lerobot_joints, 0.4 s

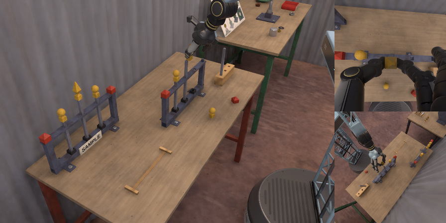R joints 2 35 -6 125 31 -11 70, 709 -122 320, 47 -21 -86, -32 -95 5, 8, tips 0 -17 175, 30 95 176, 0 14 177, -30 95 176. Torso joints 690. Base. Camera 519 1135 964, 18 -77 -61, -97 -23 0
{"j1.pos": 1.7, "j2.pos": 35.1, "j3.pos": -6.3, "j4.pos": 124.6, "j5.pos": 30.7, "j6.pos": -10.6, "j7.pos": 70.3, "grip.pos": 5, "thumb_x.pos": 0.0, "thumb_y.pos": -16.8, "thumb_z.pos": 175.0, "index_x.pos": 30.3, "index_y.pos": 94.5, "index_z.pos": 176.4, "middle_x.pos": 0.0, "middle_y.pos": 14.4, "middle_z.pos": 177.3, "ring_x.pos": -30.3, "ring_y.pos": 94.6, "ring_z.pos": 176.5, "t1.pos": 689.7, "forward.pos": 0.0, "left.pos": 0.0, "turn_left.pos": 0.0}

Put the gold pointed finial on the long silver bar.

{"j1.pos": 3.1, "j2.pos": 35.0, "j3.pos": -5.6, "j4.pos": 124.9, "j5.pos": 29.9, "j6.pos": -10.9, "j7.pos": 70.2, "grip.pos": 0, "thumb_x.pos": 0.0, "thumb_y.pos": -7.4, "thumb_z.pos": 171.0, "index_x.pos": 30.3, "index_y.pos": 94.5, "index_z.pos": 176.5, "middle_x.pos": 0.0, "middle_y.pos": -1.5, "middle_z.pos": 170.4, "ring_x.pos": -30.3, "ring_y.pos": 94.5, "ring_z.pos": 176.5, "t1.pos": 689.7, "forward.pos": 0.1, "left.pos": 0.0, "turn_left.pos": 0.0}
